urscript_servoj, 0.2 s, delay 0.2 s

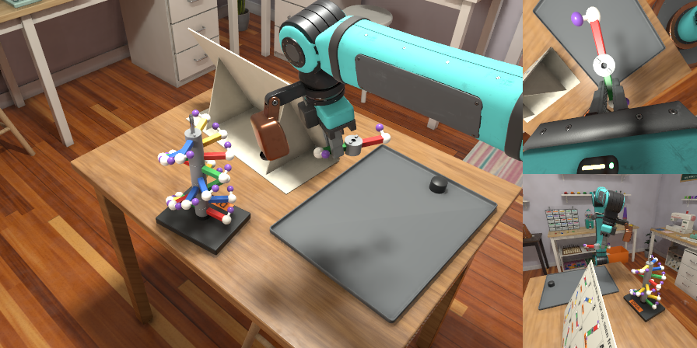R joints -7 -4 100 -13 89 -69, 598 13 1010, -5 -24 -97, -97 22 0, 11. Camera 107 462 1524, 64 -39 -66, -52 -86 0
servoj([-0.1219, -0.0745, 1.7404, -0.2352, 1.5588, -1.2102])
rq_move(230)

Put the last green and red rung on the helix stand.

servoj([-0.1975, 0.0609, 1.5257, -0.1756, 1.7229, -0.8247])
rq_move(255)
